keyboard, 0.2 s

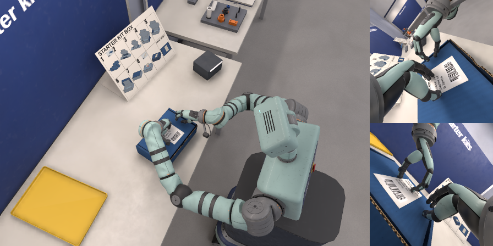R -19 1243 759, -50 85 19, -79 -53 29, 15, tips 12 25 104, 18 53 105, 3 53 105. L -84 1250 697, 1 100 2, -39 3 -92, 37, tips 11 -18 104, 17 -67 105, 4 -67 105. Base. Camera 2137, 0 86 51, 100 0 0

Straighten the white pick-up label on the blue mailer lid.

R> z13 thumb 1 1 1 L> a6 w2 z5 thumb 1 3 1
